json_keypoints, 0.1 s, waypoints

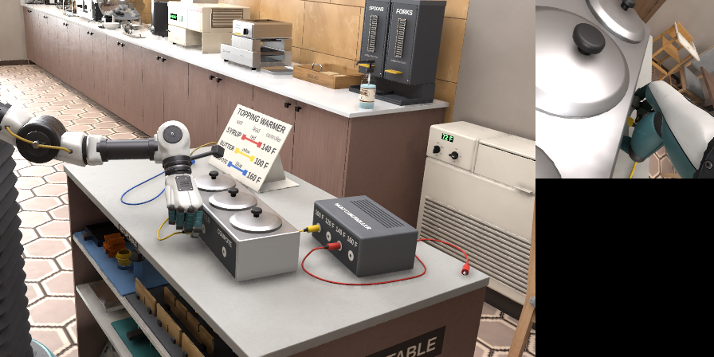R 647 -343 27, -3 -1 -100, 28 -96 0, 3, tips 17 34 106, 19 58 107, 7 45 63, -10 43 56, -22 42 51. Base. Camera 648 -1590 600, 13 94 -33, 99 -12 5
{"arm": {"points": [650.0, -342.7, 147.0, 643.8, -332.3, 27.0, 650.1, -354.4, 27.0], "thumb": [17.3, 33.7, 106.1], "index": [18.5, 58.3, 107.5], "middle": [6.5, 44.9, 63.2], "ring": [-10.1, 43.3, 56.2], "little": [-22.3, 42.2, 51.1]}, "base": [0.0, 0.0, 0.000]}

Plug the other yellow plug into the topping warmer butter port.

{"arm": {"points": [651.6, -342.5, 146.9, 645.7, -333.6, 26.9, 651.2, -352.9, 26.9], "thumb": [18.8, 39.4, 103.4], "index": [19.4, 52.5, 104.5], "middle": [6.5, 44.9, 64.0], "ring": [-10.3, 42.9, 56.6], "little": [-21.9, 42.2, 51.0]}, "base": [0.1, -0.6, 0.000]}
